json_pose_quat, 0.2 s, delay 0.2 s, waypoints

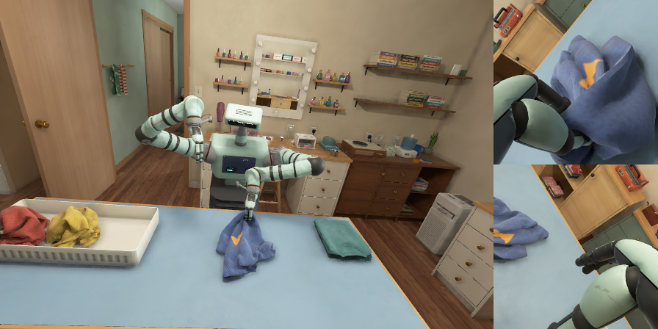R 438 -199 1154, -8 -3 -100, 96 26 -9, 81, tips 13 -10 103, 18 89 104, 3 90 105. L 472 39 868, 8 -1 -100, -99 8 -8, 0, tips 12 -31 105, 18 -43 106, 3 -43 105. Base. Camera 1306 -98 1514, -91 11 -41, 7 99 11
{"right": {"position": [0.438, -0.199, 1.154], "rotation": [0.025, -0.608, -0.793, 0.035], "gripper": 0.081, "thumb": [0.013, -0.010, 0.103], "index": [0.018, 0.089, 0.104], "middle": [0.003, 0.090, 0.105]}, "left": {"position": [0.472, 0.039, 0.868], "rotation": [0.028, -0.676, 0.735, -0.031], "gripper": 0.000, "thumb": [0.012, -0.031, 0.105], "index": [0.018, -0.043, 0.106], "middle": [0.003, -0.043, 0.105]}, "base": [0.000, 0.000, 0.000]}

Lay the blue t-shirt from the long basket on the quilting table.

{"right": {"position": [0.438, -0.200, 1.153], "rotation": [0.024, -0.607, -0.794, 0.032], "middle": [0.003, 0.089, 0.105]}, "left": {"position": [0.473, 0.040, 0.871], "rotation": [0.032, -0.676, 0.736, -0.032], "gripper": 0.009, "thumb": [0.013, -0.028, 0.104], "index": [0.017, -0.052, 0.104], "middle": [0.004, -0.052, 0.105]}}
